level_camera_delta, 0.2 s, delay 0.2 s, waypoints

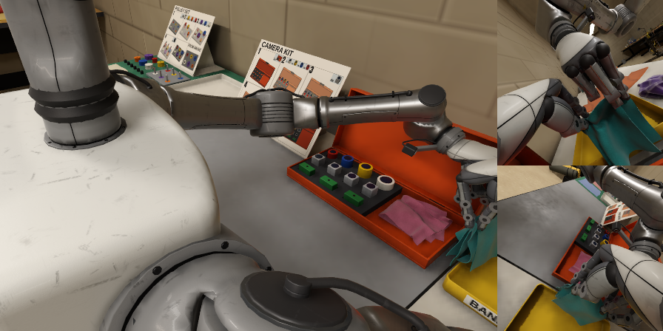R 428 449 481, 10 99 -14, -56 17 81, 0, tips 17 39 135, 27 53 135, 6 53 135, -11 47 60. L 503 452 523, 34 82 -46, -48 58 66, 0, tips 17 -39 135, 27 -53 136, 6 -54 135, -11 -47 60. Base. Camera 585, 0 56 83, 100 0 0

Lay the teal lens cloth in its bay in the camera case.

R498506503500499500500t506543477i492481491m499482489r500500500 L497508505500499501500t506457477i493520490m499518488r500501500 B500500500
